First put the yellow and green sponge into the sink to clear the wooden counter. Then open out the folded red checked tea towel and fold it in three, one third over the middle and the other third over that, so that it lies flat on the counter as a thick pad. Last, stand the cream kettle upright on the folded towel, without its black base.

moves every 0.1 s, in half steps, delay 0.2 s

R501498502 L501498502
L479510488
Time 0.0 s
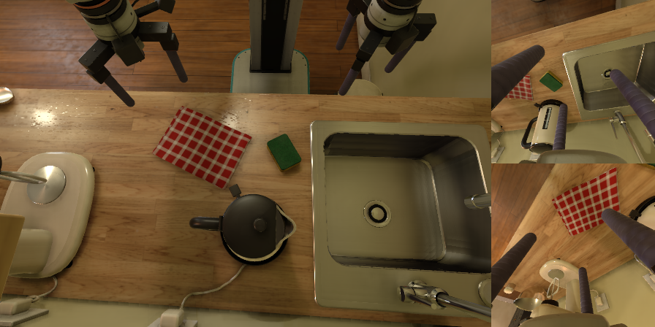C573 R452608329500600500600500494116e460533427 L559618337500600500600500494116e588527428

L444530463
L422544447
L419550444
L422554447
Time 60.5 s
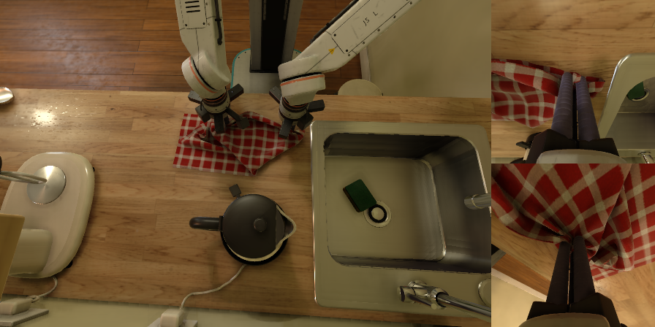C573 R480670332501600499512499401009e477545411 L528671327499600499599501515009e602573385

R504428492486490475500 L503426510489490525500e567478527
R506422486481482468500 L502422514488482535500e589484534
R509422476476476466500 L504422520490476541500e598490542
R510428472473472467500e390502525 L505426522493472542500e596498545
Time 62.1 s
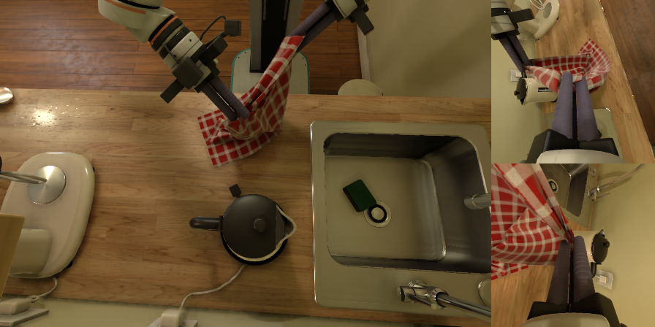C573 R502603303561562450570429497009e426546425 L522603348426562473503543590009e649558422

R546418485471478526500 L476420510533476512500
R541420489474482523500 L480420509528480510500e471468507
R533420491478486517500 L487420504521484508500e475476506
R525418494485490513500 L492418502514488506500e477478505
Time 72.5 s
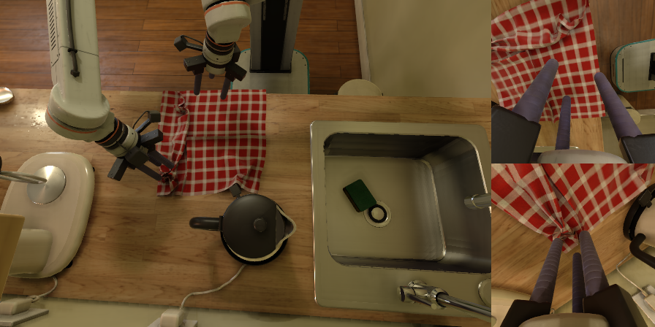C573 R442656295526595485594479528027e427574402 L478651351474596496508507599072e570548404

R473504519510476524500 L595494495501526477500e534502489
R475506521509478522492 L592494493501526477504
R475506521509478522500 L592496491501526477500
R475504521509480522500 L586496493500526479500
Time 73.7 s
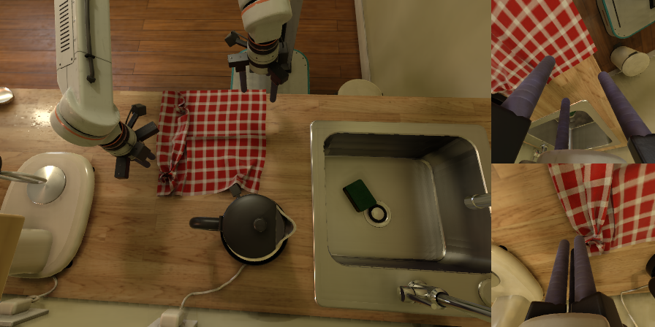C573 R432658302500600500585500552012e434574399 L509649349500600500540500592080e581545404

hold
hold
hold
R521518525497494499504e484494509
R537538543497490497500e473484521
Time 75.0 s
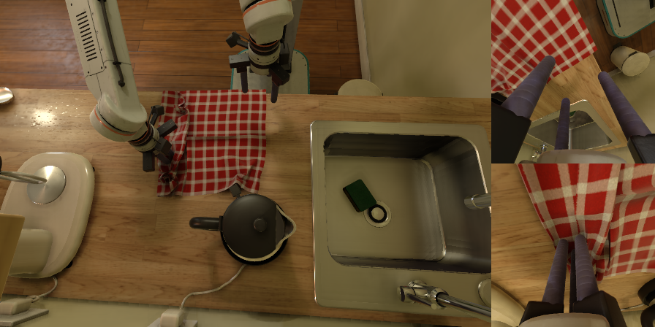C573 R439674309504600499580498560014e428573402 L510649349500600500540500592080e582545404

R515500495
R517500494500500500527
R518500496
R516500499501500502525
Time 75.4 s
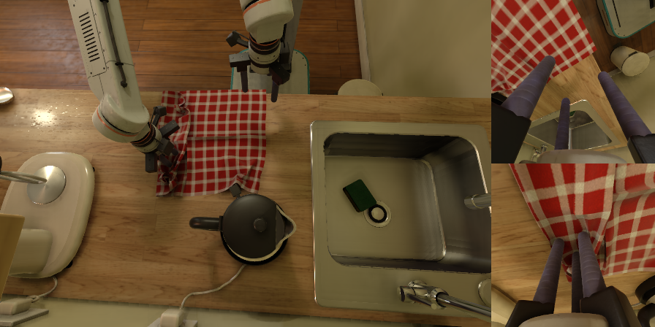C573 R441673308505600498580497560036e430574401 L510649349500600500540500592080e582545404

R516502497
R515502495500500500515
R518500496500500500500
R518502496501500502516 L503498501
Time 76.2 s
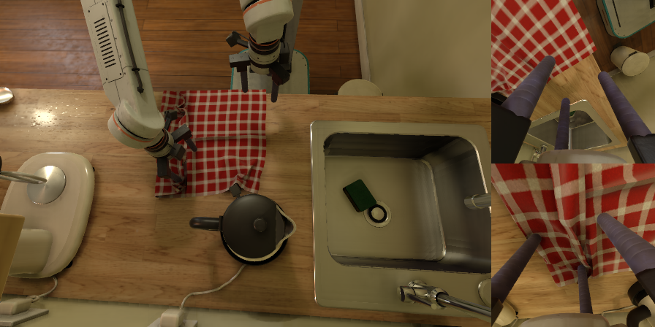C573 R448673305502600499580499560107e436575397 L510649349500600500540500592080e582545404

R512500498
R508496499
R504476501
R503456501
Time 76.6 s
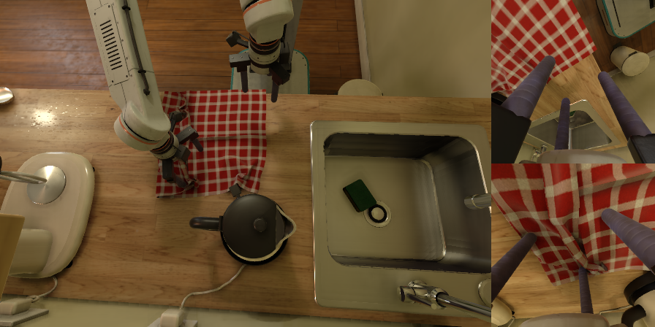C573 R451673304502600499580499560116e438575397 L510649349500600500540500592080e582545404

R501446504
R501448504
R503468503e499502498
hold
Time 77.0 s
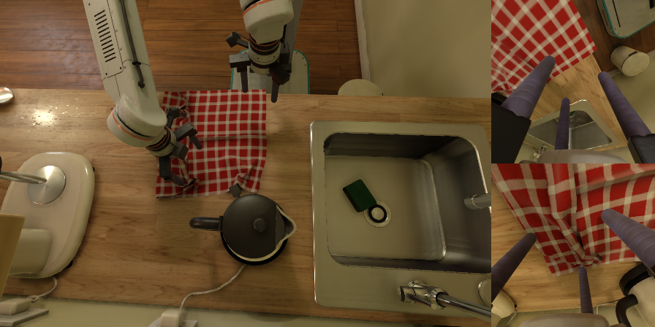C573 R451665304503600499580499560116e438571399 L510649349500600500540500592080e582545404

R501500502
hold
hold
hold
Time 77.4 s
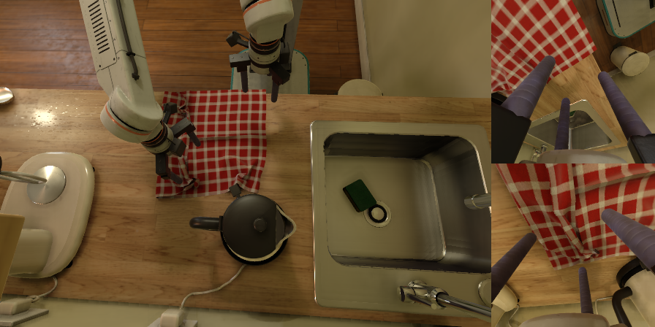C573 R451662304503600499580498560116e437571399 L510649349500600500540500592080e582545404

R501496502
hold
hold
hold
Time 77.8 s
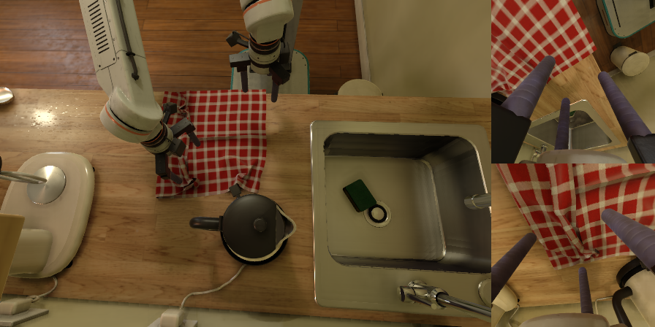C573 R451662304503600499580498560116e437571399 L510649349500600500540500592080e582545404

hold
R491496537498492501480
R480498569498484501460
R476496581500482500460
R478498581502482499460
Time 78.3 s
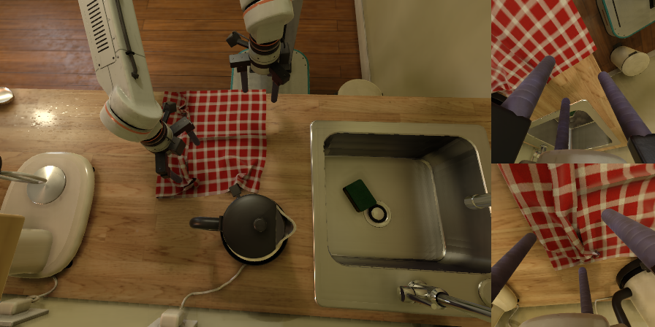C573 R449662308502600499577499563116e431565404 L510650348500600500540500592080e582545404

R479504578502482499468e448484546
R478508576502480499460
R478510576502480499471
R480516576500482500476
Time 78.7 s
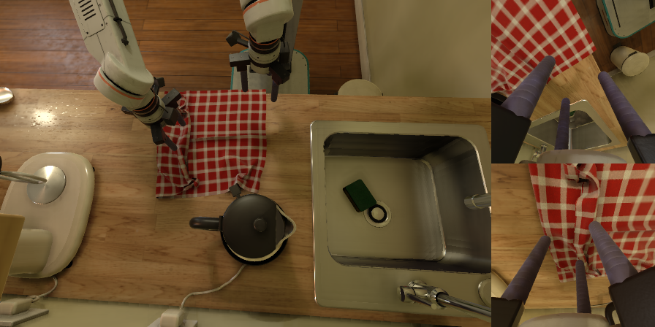C573 R444663326503600499567499574048e419560417 L510649349500600500540500592080e582545404

R482528567500482500500
R484540554503482501500
R493536530
R499524511e491518492
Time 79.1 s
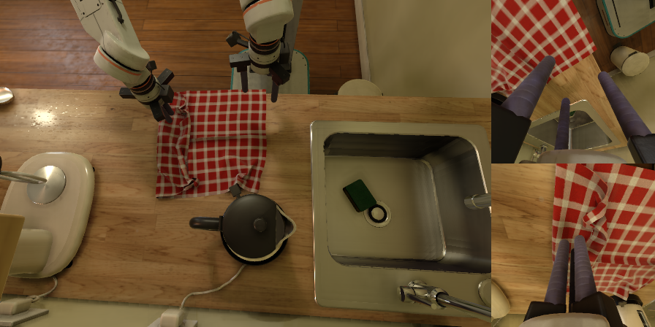C573 R439669341503600499556499583012e410559426 L510649349500600500540500592080e582545404

R503512503500500500500e495516491
R503506503500500500515
R509502503
R515502501499500498529
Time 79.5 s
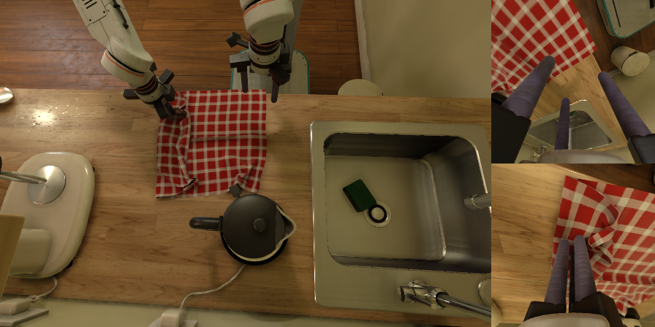C573 R438674343503600500554499584013e409561425 L510649349500600500540500592080e582545404

R519502500
R518502503502500499515
R520502502
R520502502500500500516
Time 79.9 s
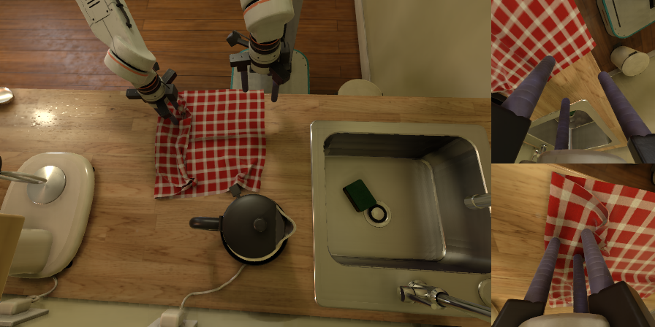C573 R441674343503600499553499585047e411560424 L510649349500600500540500592080e582545404

R520502502
R520502502500500500516
R521502501
R519502500500500500516
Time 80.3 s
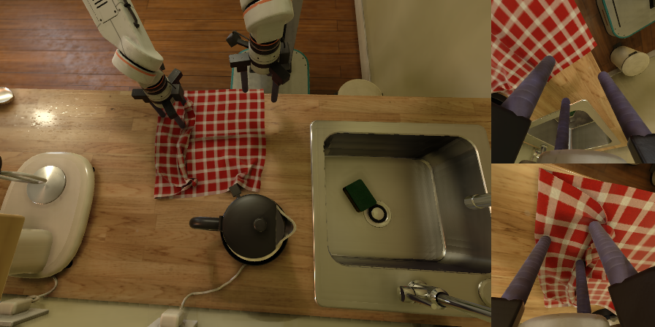C573 R444674343502600500553499585077e413559423 L510649349500600500540500592080e582545404

R519502500
R520502502500500500516
R520502502
R517502501
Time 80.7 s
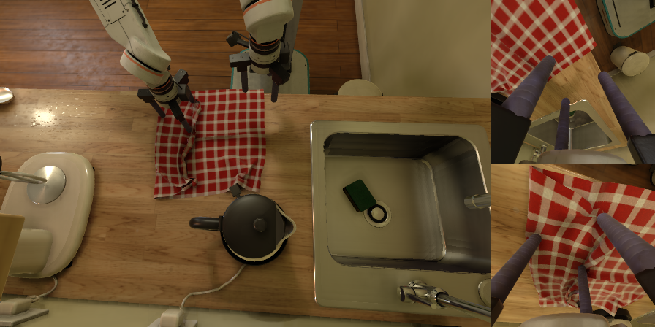C573 R448674343501600500553499585107e416558421 L510649349500600500540500592080e582545404

R515500501
R511496503
R505478503
R503456503e494494513
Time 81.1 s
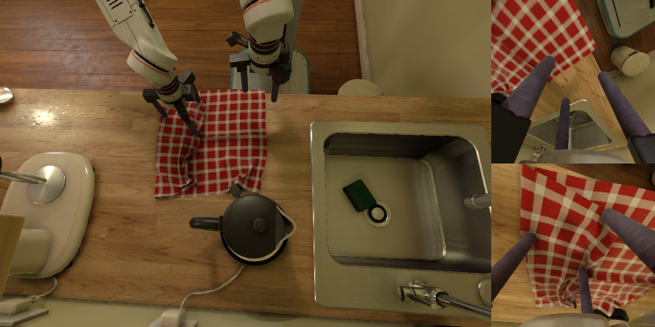C573 R451674343501600500553500585116e418557420 L510649349500600500540500592080e582545404

R503446503
R503450503
R503468501
hold
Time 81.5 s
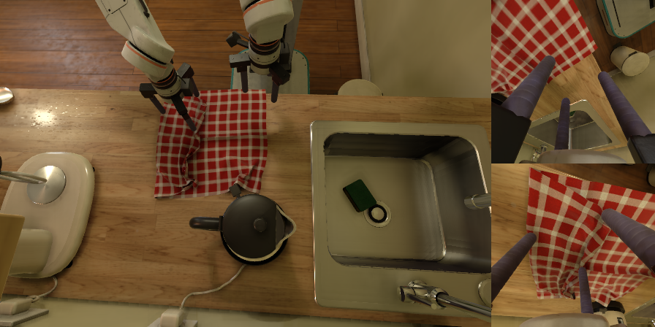C573 R451665343502600500553499585116e417554424 L510649349500600500540500592080e582545404

hold
hold
hold
hold
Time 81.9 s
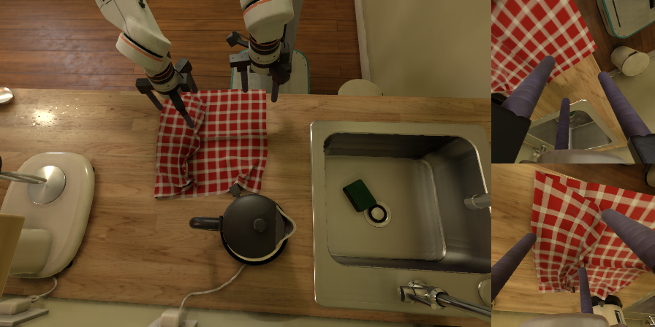C573 R451663343502600500553499585116e417554425 L510649349500600500540500592080e582545404

R499496465500500500479
R494498424500500500460
R495502411500502500460
R495502411498500501460e528546438
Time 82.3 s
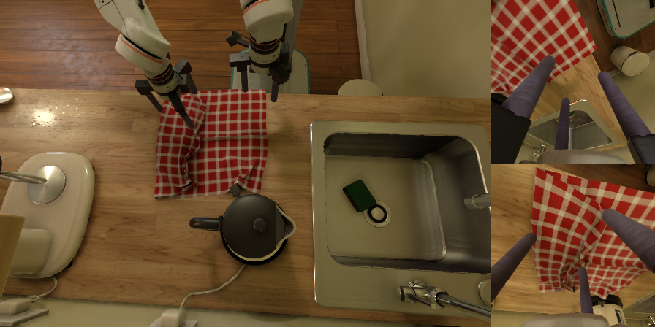C573 R451662337502600500553499585115e420557419 L510649349500600500540500592080e582545404

R493502414498500501474
R492504416497500499460
R495506420497500499477
R494512422498500501476
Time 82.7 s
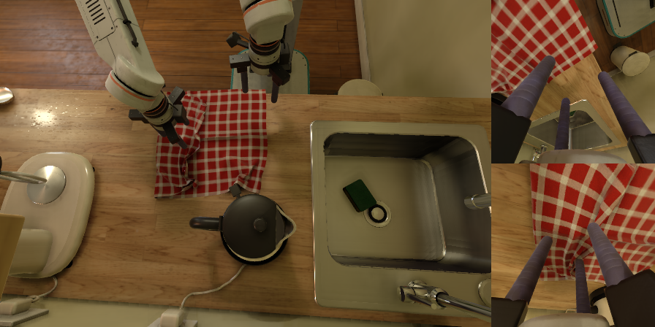C573 R449663317502600501553498585046e427567406 L510649349500600500540500592080e582545404

R496526428
R496540436
R497538459
R500528487
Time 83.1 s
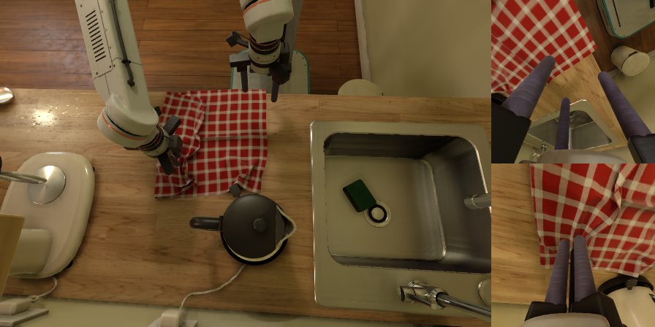C573 R448668300503600501553498585012e437581394 L510649349500600500540500592080e582545404

R501514502
R501506504498500501515
R507502502
R515502501500500500530
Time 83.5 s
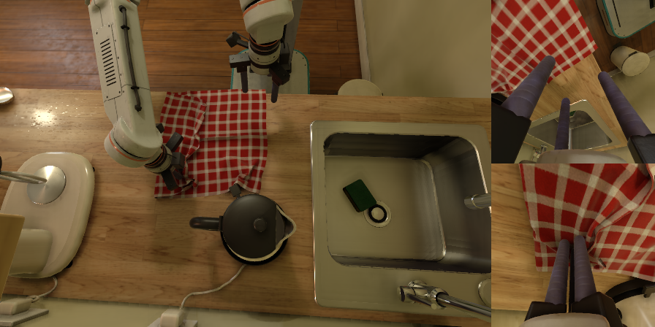C573 R447674296503600500553499585012e439585392 L510649349500600500540500592080e582544404

R518502503
R518502503500500500516
R520502502
R520502502500500500516
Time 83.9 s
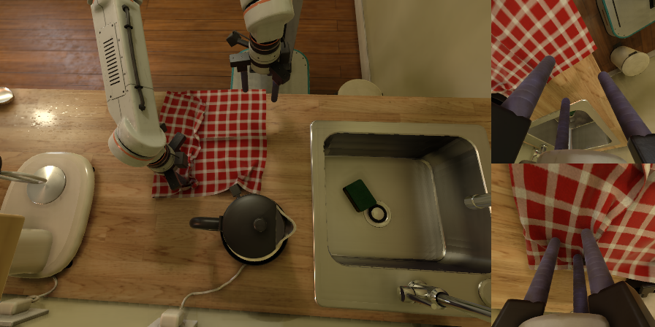C573 R450674296502600500553499585047e440585392 L510649349500600500540500592080e582545404

R520502502
R518502503500500500516
R520502504
R520502504500500500516
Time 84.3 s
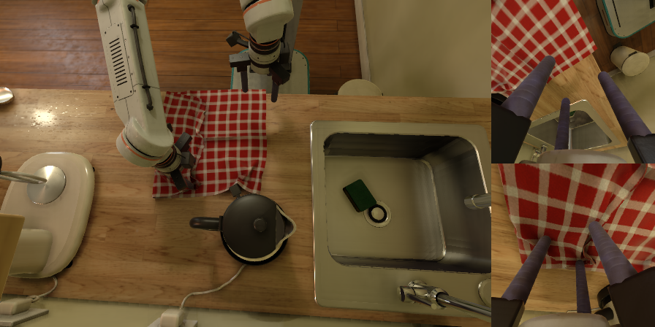C573 R453673296502600500553499585077e442584391 L510649349500600500540500592080e582545404

R520502504
R518502503500500500515
R520502502
R520502502
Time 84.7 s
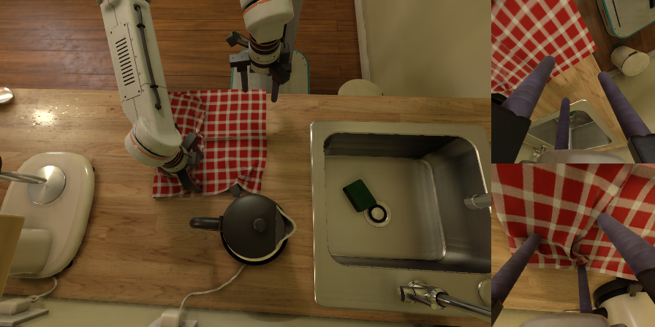C573 R457674296502600500553500585107e444584391 L510649349500600500540500592080e582545404

R518500503
R511498503
R508484504
R503462503e500500500
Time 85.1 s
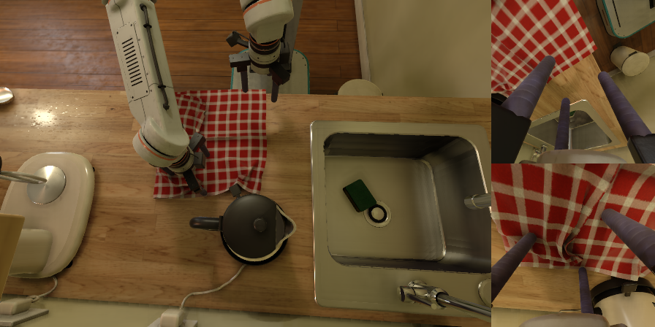C573 R460674296501600500553500585116e446583391 L510649349500600500540500592080e582545404

R501448504500500500500e501496502
R501446504
R503462503
R503484503
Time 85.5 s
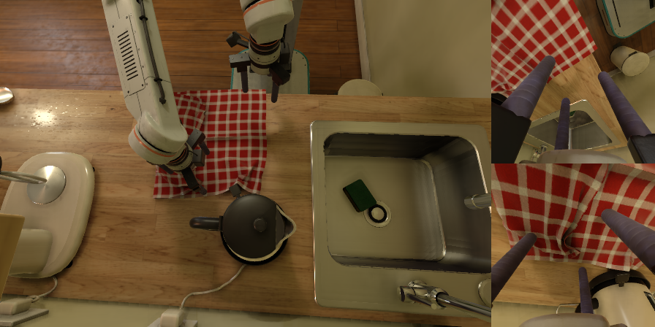C573 R461666296502600500553499585116e445580392 L510649349500600500540500592080e582545404

hold
hold
hold
hold
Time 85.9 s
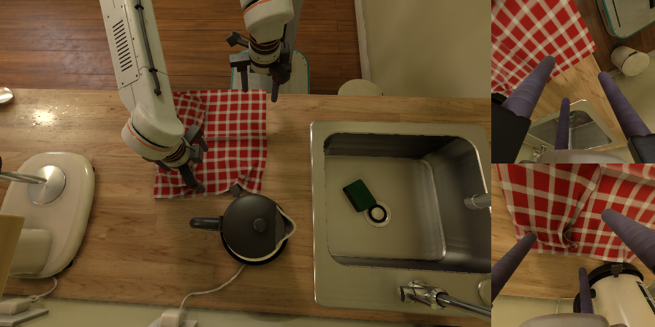C573 R461663296502600500553499585116e445579392 L510649349500600500540500592080e582545404

R491498511500510500476
R480500517500518500460
R476504518500522500460
R478512517501522502460
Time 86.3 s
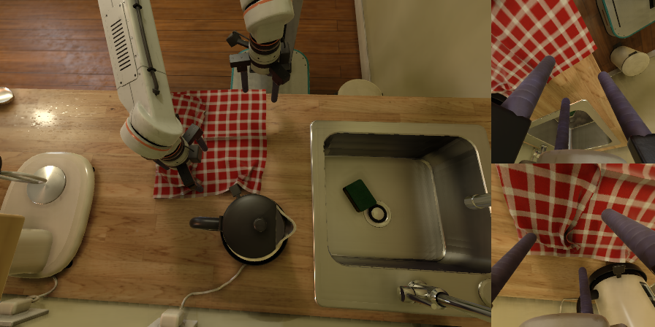C573 R459663297502600500559499581112e443578393 L510649349500600500540500592080e582545404

R487518513501522502460
R492524509501520502460
R496526508500520500460
R498526507498520501481
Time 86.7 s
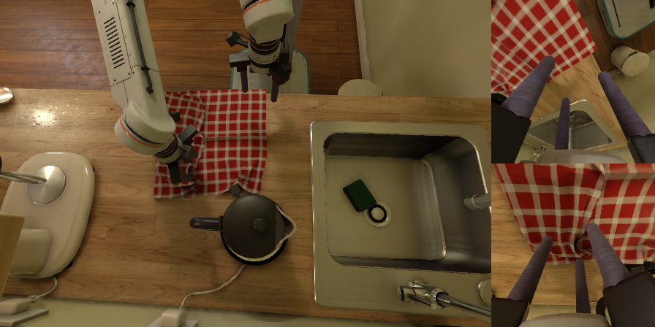C573 R455667300501600500572499570038e441577394 L510649349500600500540500592080e582545404

R499524504499512503500
R503520503500504500500
R503514501
R503508501500500500516
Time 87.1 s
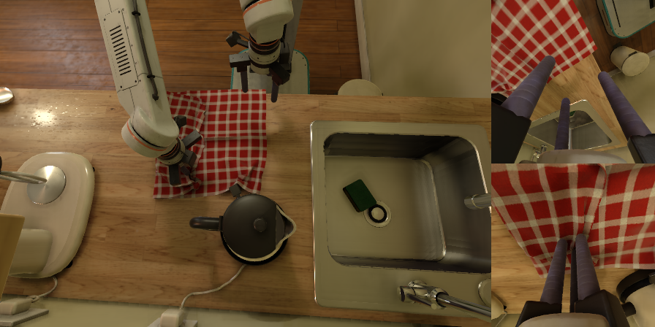C573 R454673300500600500578500562019e442578394 L510649349500600500540500592080e582545404

R509504501
R516504499500500500532
R520504496
R520504496500498500540
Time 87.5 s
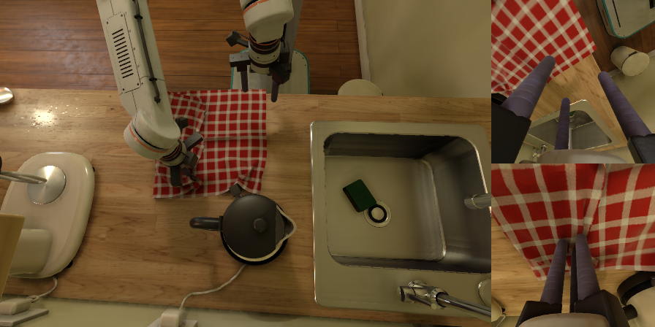C573 R456674299501600500578500562018e443579393 L510649349500600500540500592080e582545404

R520504496500498500540
R520504498500500500540
R522504497500500500540
R522502495500500500540
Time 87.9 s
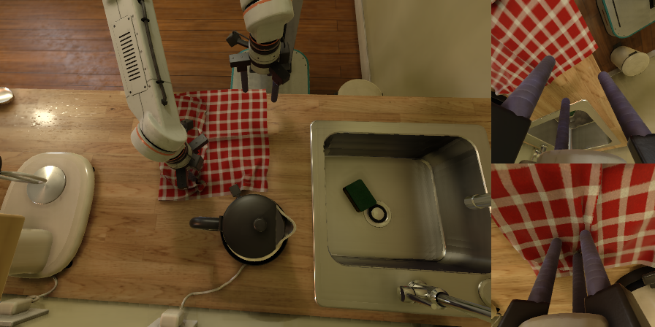C573 R459674298501600500578500562058e445580392 L510649349500600500540500592080e582545404

R520502496500500500526
R520502498500500500520
R520502498
R518502496
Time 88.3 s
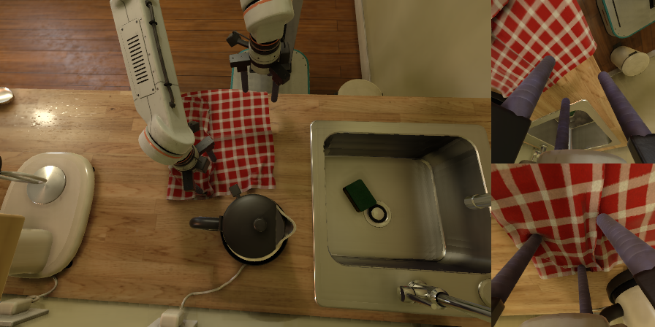C573 R463674296501600499578500562114e448581391 L510649349500600500540500592080e582545404

R514502498
R511494501
R505462503
R503430503
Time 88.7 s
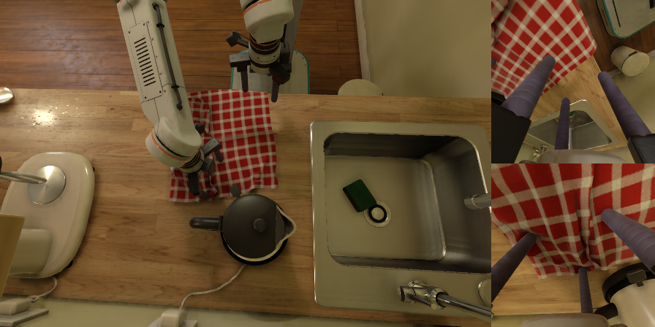C573 R466673295501600500578500562116e451582390 L510649349500600500540500592080e582545404

R501444504e499494503
R502480506
hold
hold
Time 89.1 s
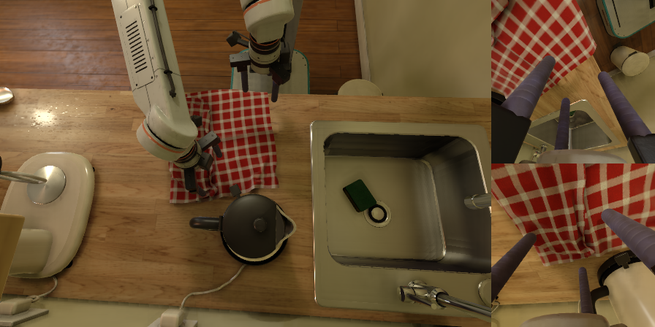C573 R466664296501600499578500562116e450578391 L510649349500600500540500592080e582545404

hold
hold
R497494530498488501482
R494492559500476500500
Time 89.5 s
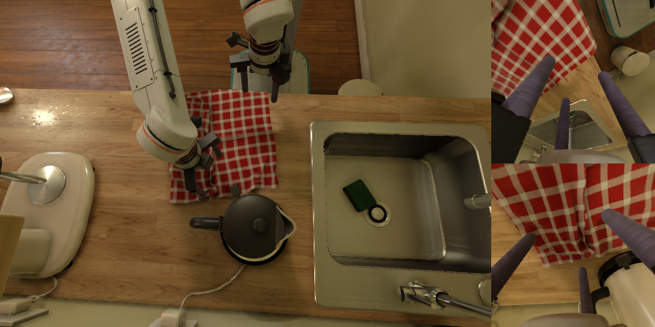C573 R466664295501600500578499562116e450579391 L510649349500600500540500592080e582545404

R490490573500472500464
R489492577500470500500
R490494581501468502481
R490496585503466501500e445472543
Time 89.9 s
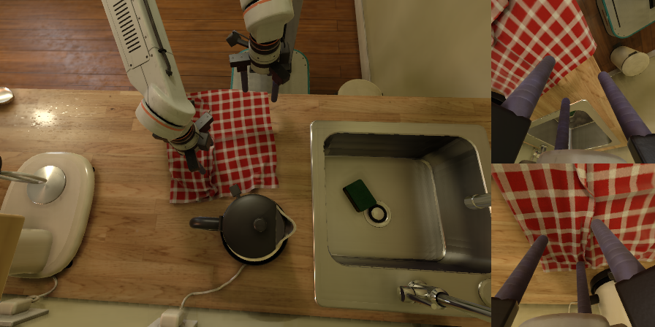C573 R464663310501600499564500577080e439566401 L510649349500600500540500592080e582545404

R488500588502464499479
R488506588502464499500
R490516585503464501479
R492534572503464501500
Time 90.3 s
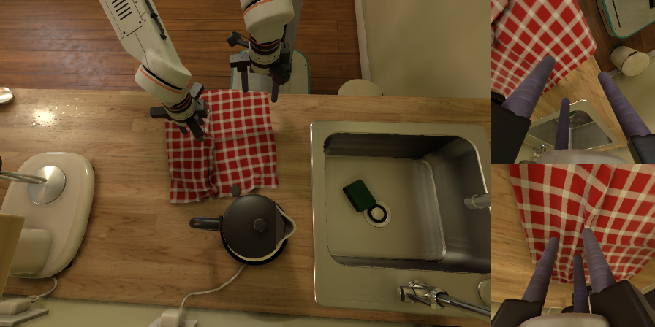C573 R461664329501600499540500592043e426559412 L510649349500600500540500592080e582545404

R494546554503468501500e466522511
R498540528500482500500
R501526508500496500500
R503512503
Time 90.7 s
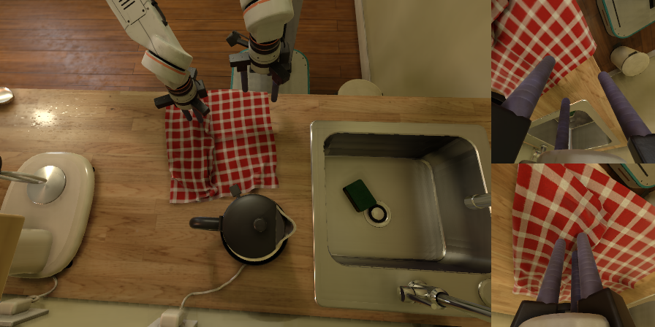C573 R460672340501600499519501598024e418561417 L510649349500600500540500592080e582545404

R506506504500500500516
R510504505
R515504508502500499531
R518504509
